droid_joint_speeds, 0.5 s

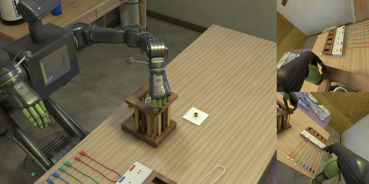R joints 7 116 30 116 -71 79 -142, 368 -326 307, 0 0 -100, 100 0 0, 96, tips 15 -12 123, 21 106 124, 4 106 125, -13 107 122, -28 104 102. L joints 100 14 -75 54 93 -74 -8, 627 24 213, 0 1 -100, -66 75 1, 9, tips 14 -30 124, 15 -63 125, 7 -44 67, -10 -41 60, -21 -40 54. Torso joints 253. Base. Camera 1195 -808 1128, -47 61 -64, 80 59 -3

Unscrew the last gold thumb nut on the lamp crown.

[0.00, 0.00, 0.00, 0.00, 0.00, 0.00, 0.00, 0.00, 0.000, 0.000, 0.000, 0.000, 0.000, 0.000, 0.000, 0.000, 0.000, 0.000, 0.000, 0.000, 0.000, 0.000, 0.000, 0.25, -0.19, -0.46, 0.24, -0.67, -0.35, 2.22, 1.00, 0.000, 0.000, 0.000, 0.000, 0.000, 0.000, 0.000, 0.000, -0.005, 0.000, -0.002, -0.006, -0.001, -0.003, -0.004, 0.001, 0.000, 0.000, 0.000]
